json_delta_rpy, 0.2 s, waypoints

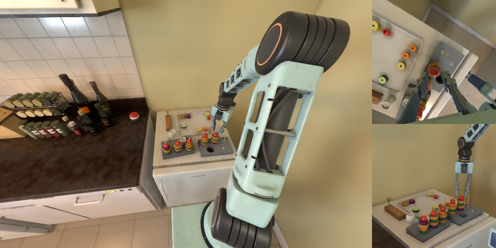R 479 -123 144, 1 0 -100, -71 -70 0, 37. Base. Camera 0 125 718, 69 -8 -72, -12 -99 0

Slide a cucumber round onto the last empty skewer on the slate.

{"arm": {"position": {"x": 10.3, "y": 10.9, "z": 26.0}, "rotation": {"roll": 0.0, "pitch": 0.2, "yaw": 0.0}}, "base": {"forward": -0.2, "left": -0.3, "turn_left": 0.0}}
